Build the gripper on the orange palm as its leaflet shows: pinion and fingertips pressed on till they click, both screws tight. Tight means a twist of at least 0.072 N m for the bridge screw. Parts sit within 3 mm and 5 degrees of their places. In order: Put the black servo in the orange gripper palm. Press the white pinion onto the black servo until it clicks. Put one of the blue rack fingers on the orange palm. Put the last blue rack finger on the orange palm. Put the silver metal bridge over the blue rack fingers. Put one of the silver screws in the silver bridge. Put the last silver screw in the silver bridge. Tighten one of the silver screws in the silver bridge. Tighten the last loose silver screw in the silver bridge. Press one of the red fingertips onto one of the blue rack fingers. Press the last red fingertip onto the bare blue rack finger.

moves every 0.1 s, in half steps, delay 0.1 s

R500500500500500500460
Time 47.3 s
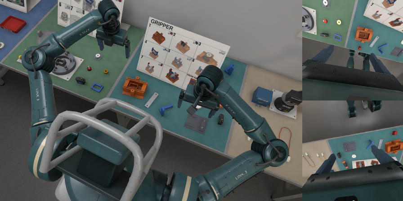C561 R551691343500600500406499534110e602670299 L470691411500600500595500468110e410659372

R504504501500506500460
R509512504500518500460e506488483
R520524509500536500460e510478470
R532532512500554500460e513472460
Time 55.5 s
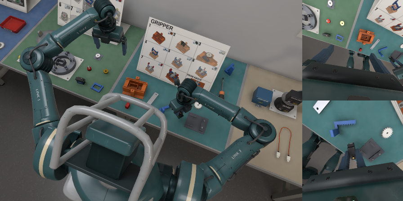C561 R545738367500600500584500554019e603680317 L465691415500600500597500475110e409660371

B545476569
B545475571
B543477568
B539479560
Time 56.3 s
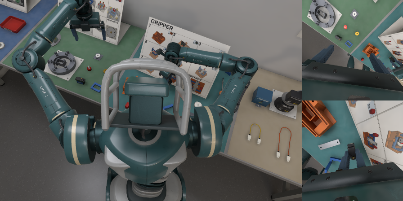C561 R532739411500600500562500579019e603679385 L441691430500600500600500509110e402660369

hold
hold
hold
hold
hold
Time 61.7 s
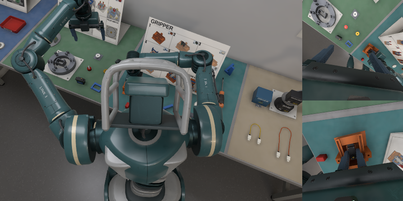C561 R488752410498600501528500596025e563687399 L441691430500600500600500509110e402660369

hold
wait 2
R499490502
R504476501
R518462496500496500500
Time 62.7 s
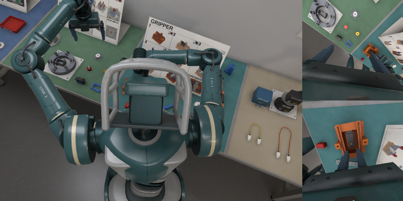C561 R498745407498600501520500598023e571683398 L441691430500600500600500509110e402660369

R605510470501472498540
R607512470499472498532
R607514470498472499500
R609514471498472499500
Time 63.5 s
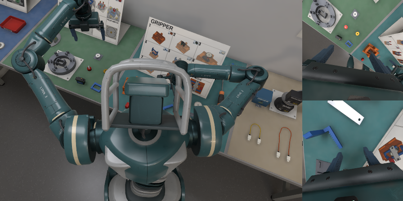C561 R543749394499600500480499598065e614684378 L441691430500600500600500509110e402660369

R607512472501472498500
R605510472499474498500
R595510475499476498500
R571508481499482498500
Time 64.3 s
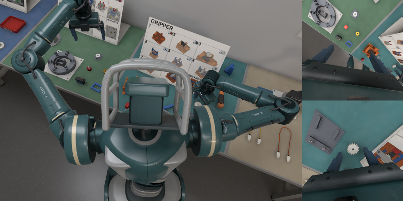C561 R574753386499600500454500589065e635686343 L441691430500600500600500509110e402660369

hold
hold
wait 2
R500508500
R499518502
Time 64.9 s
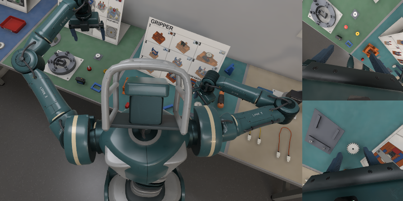C561 R574753386500600500454500589065e635686343 L441691430500600500600500509110e402660369

R499530502500502500500
R499534502
R499526502
R499516502
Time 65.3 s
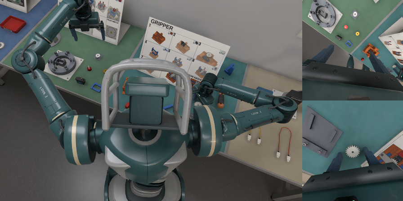C561 R574759386500600500455500589065e635687345 L441691430500600500600500509110e402660369

hold
hold
R500500500500500500460
R500500500500500500460
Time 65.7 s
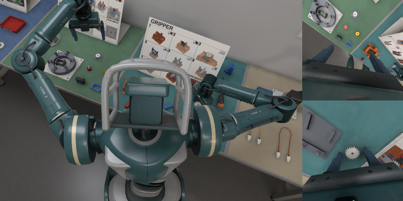C561 R574760386500600500455500589063e635688345 L441691430500600500600500509110e402660369

R500500500500500500460
R500500500500500500460
R500500500500500500460
R500500500500500500490
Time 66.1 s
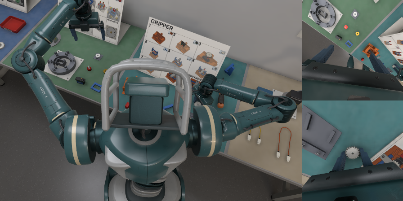C561 R574760386500600500455500589042e635688345 L441691430500600500600500509110e402660369

R500498500500500500490
R500484500500500500490
R500468500
R491448502
R482436506
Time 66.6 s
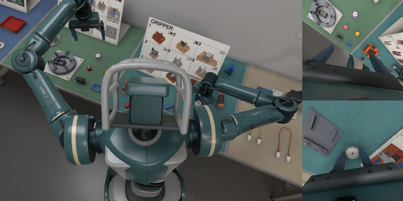C561 R574756386500600500455500589042e635687344 L441691430500600500600500509110e402660369

R475444508
R476464506e489486526
R484484504e492488516
hold
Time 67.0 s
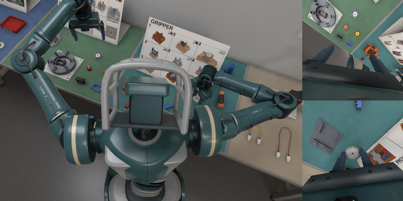C561 R569745388500600500455500589042e634685348 L441691430500600500600500509110e402659369

hold
hold
hold
hold
R486500505500498500500
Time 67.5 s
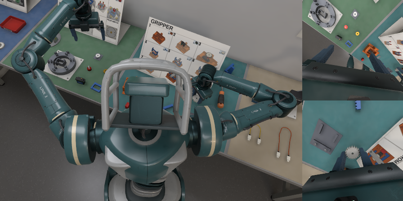C561 R569745388500600500455500589042e633684349 L441691430500600500600500509110e402660369

R468498510500492500500
R443498520500486500500
R424498528500482500500
R409498532500478500500
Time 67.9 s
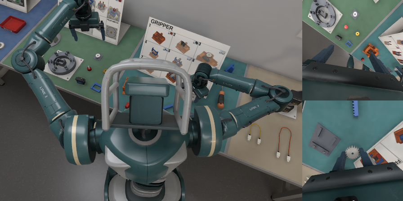C561 R563745390500600500450500587042e630683357 L441691430500600500600500509110e402660369

R403498532499476502500
R403498532501476502500e422490585
R402498534501476502500e416486577
R402498534502474501500e411494570
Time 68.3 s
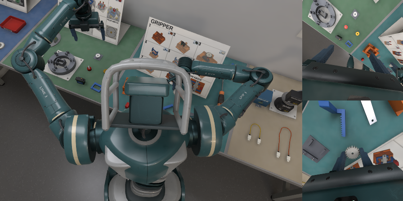C561 R543745397500600500436500577042e615682377 L441691430500600500600500509110e402659369

R400496536500474500500e407498562
R400496534500476500500
R400496534501476502500
R400498534501476502500
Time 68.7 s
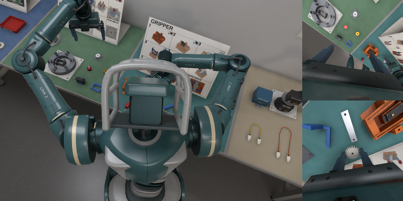C561 R522744404501600500423501564042e595681391 L441691430500600500600500509110e402660369

R402498534499476502500
R409500532500478500500
R421504527502480501500
R445506519502486501500
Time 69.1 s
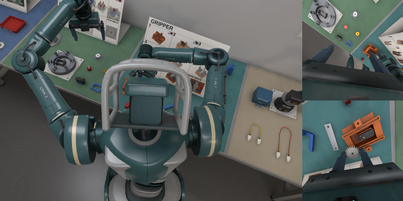C561 R501744411500600499413501550042e574682397 L441691430500600500600500509110e402660369

R468506512502492501500
R488504507
R497502503499498502500
hold
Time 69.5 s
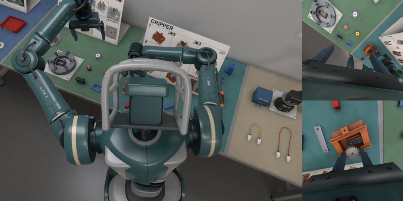C561 R493745414500600500410500543042e566683399 L441691430500600500600500509110e402660369

R502500501500500500500
hold
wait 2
R496502493
R493504486
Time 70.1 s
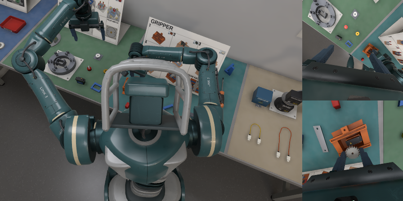C561 R493745414500600500410500543042e566683399 L441691430500600500600500509110e402660369

R491508479
R490512475501500498500
R491514481
R494514490500500500500
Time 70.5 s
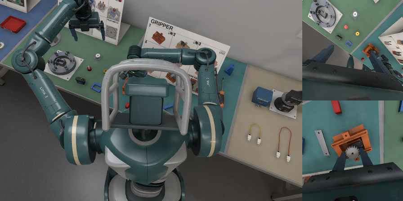C561 R491746410500600500410500543042e565684399 L441691430500600500600500509110e402660369

R499512496
R501512498
R500512500
R500514500
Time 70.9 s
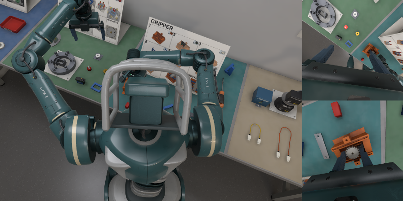C561 R490749409500600500410500543042e564685399 L441691430500600500600500509110e402660369

R500514500
R500516500
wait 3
R500510500
R500504500
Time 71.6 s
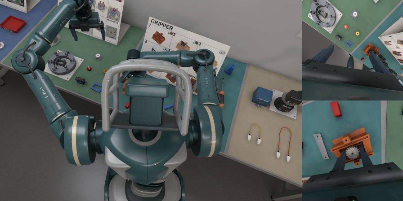C561 R490750409500600500410500543042e564685399 L441691429500600500600500509110e402660369

R500498500
R500494500
hold
R500496500
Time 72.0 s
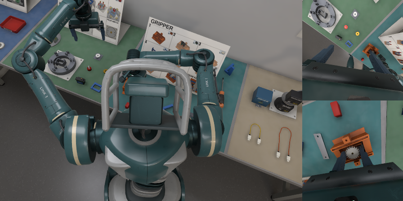C561 R490749409500600500410500543042e564685399 L441691430500600500600500509110e402660369

R500498500
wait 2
R500502500
R500506500500500500514
R500506500500500500510
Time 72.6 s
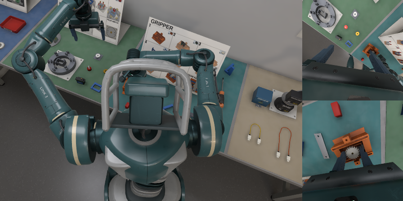C561 R490749409500600500410500543042e564685399 L441691430500600500600500509110e402660369

hold
hold
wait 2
R502488501500502500500
R506472502500506500500
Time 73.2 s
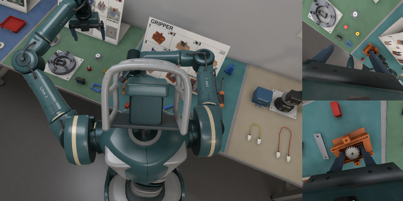C561 R490749409500600500410500543052e564685399 L441691430500600500600500509110e402660369

R521452508500522500500
R540440513500540500490
R563436519500564500500
R581438523500584500500e574458484
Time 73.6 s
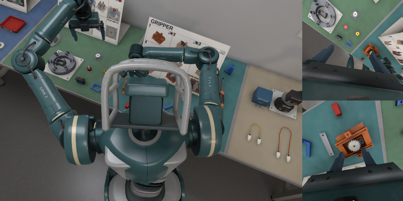C561 R495740410500600500417500556052e569680398 L441691430500600500600500509110e402660369

R590440528500594500500
R594440529500596500500
R594440527500596500500
R592438526501596498500
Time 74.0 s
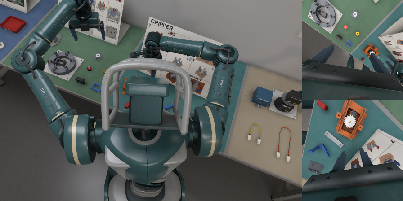C561 R513727416500600500469500595042e585673394 L441691430500600500600500509110e402660369

R592440526501596498500
R592440528500596500500e558468461
R592440528500596500500
R592440526501596498500
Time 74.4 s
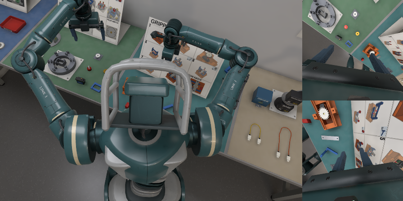C561 R533714421500600501538500593042e599667386 L441691430500600500600500509110e402660369

R592440526499596498500
R594440527500596500500
R592440526500596500500
R592442528501596498500
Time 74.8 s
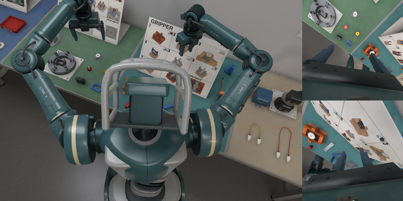C561 R552701427499600500589500545042e608663378 L441691430500600500600500509110e402660369

R592446528501596498500e514478477
R596452527501594498500e511478480
R602464529501594498500
R604480529501590498500
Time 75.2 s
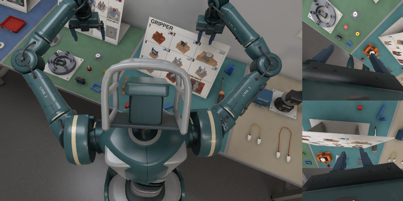C561 R573690432499600500597501476042e612659373 L441691430500600500600500509110e402660369

R606494530501576498500
R607500532501558498500
R602508531501532498500
R590520526501512498500
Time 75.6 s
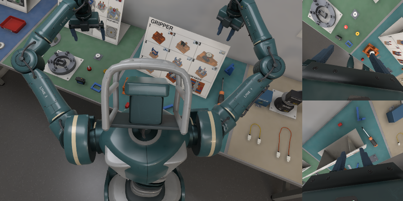C561 R595687439500600500569500428042e614659371 L441691430500600500600500509110e402660369

R565546519
R540572513
R519596507
R506608502e526540486
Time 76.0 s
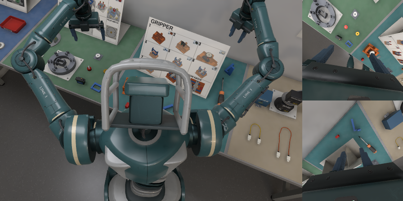C561 R610696443500600500565500424042e616663371 L441691430500600500600500509110e402660369

R501614498500500500500e522536487
R501612498
R509606496
R521596491
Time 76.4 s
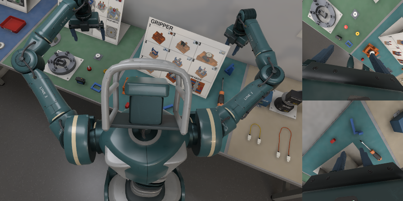C561 R611720443500600500565500424042e620671369 L441691430500600500600500509110e402660369

R542576480
R559558474
R556536475
R541520484
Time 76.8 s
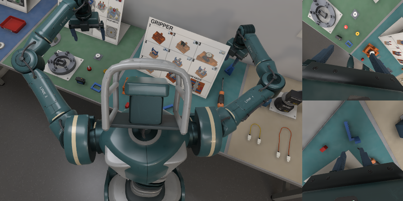C561 R619736440500600500565500424042e624678365 L441691430500600500600500509110e402660369

R521508491
R507502498
R500500500
hold
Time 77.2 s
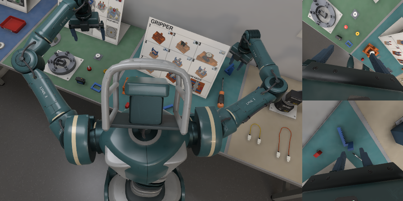C561 R624739437500600500565500424042e626679362 L441691430500600500600500509110e402660369

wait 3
R499508504500498500500
R498518508500496500500
R498530508500494500500
R498540508
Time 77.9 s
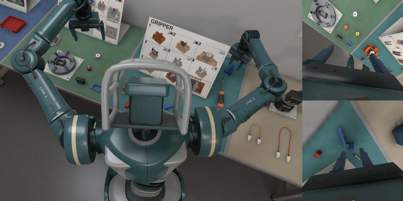C561 R624741438500600500566500425042e626680363 L441691430500600500600500509110e402660369

R499542504
R499540502
R500528500
R500516500
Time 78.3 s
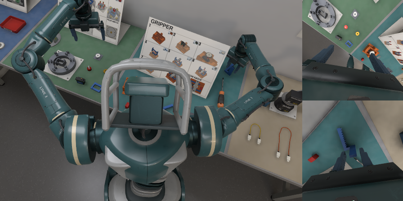C561 R624749439500600500567500426042e625683365 L441691430500600500600500509110e402660369

R500508500
hold
hold
R500498500500498500460
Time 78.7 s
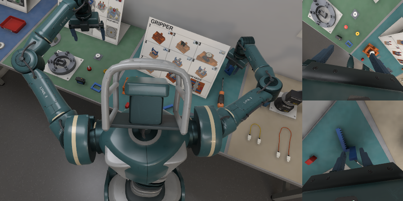C561 R624752439500600500567500426042e625683365 L441691430500600500600500509110e402660369

R500498500499498502460
R500500500499500502460
hold
hold
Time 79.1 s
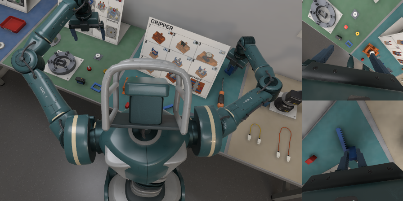C561 R624752439499600500568500426020e625683365 L441691430500600500600500509110e402660369

hold
R502496501
R502484501
R500468500
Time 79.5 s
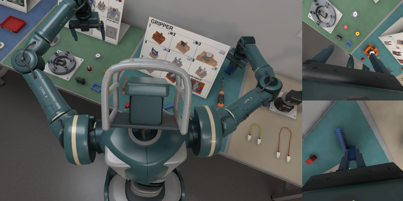C561 R624751439499600500568500426019e624683365 L441691430500600500600500509110e402660369

R500448500
R500434500e502474494
R500444500
R498464499
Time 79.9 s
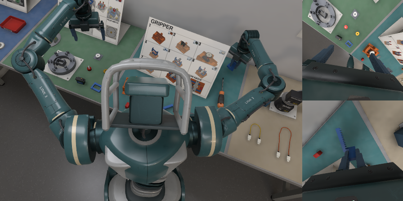C561 R624740439499600500568501426019e625680364 L441691430500600500600500509110e402660369

R500484500
R500494500
hold
hold
R494486500501498498500
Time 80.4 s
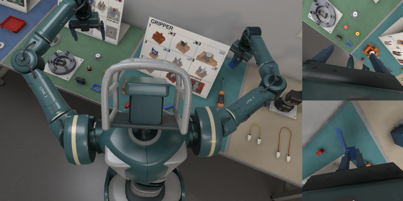C561 R624737439499600500568500426019e625678364 L441691430500600500600500509110e402660369

R488468499501494498500
R480440497500488500500
R473420493499484502500
R467404493500480500500
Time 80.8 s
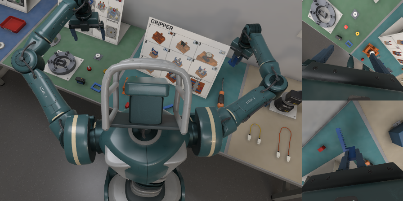C561 R622730439500600500571500429019e625676364 L441691430500600500600500509110e402660369

R465398493500480500500
R465396493500480500500
R465396493498480499500e481456509
R463396492498478499500
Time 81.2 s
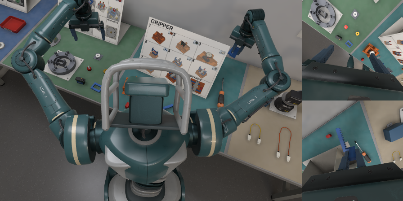C561 R615709437500600501580500441019e624670364 L441691430500600500600500509110e402659369

R463396492499478502500
R459406491499480502500e474454512
R451416491500480500500e470442505
R435438487500478500500e472440497
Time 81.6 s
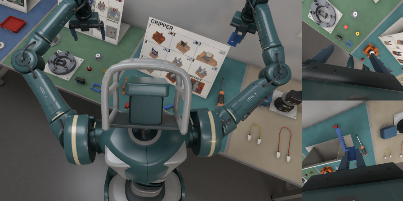C561 R607688435499600500589501454019e619660366 L441691430500600500600500509110e402659369

R420462481500478500500e479454494
R407484478500480500500e485474500
R398496478500480500500e486484507
R393500476499480502500e480486511
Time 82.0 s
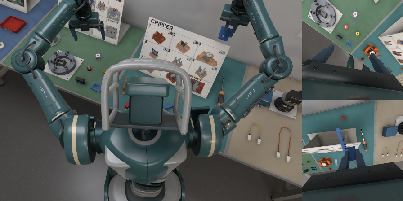C561 R590678432500600500595500468019e614651366 L441691430500600500600500509110e402660369

R391500475499478502500e476484514
R393500476499478502500
R393500476499480502500
R395504476499480502500
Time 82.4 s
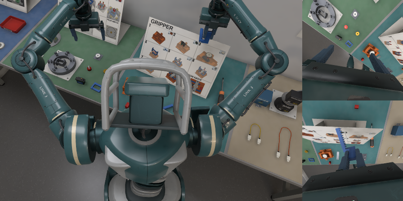C561 R567678426500600500599500484019e609647369 L441691430500600500600500509110e402659369

R400510478500478500500
R412528479500478500500
R426550483499480502500e474502520
R443574487499480502500
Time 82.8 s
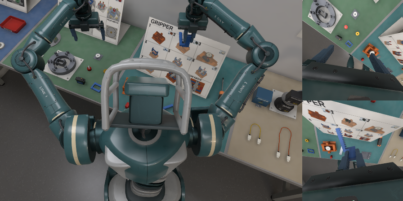C561 R546681422501600500600499499019e601645374 L441691430500600500600500509110e402659369

R456592488499478502500
R461600490500478500500
R463602490500480500500
R461602490500480500500
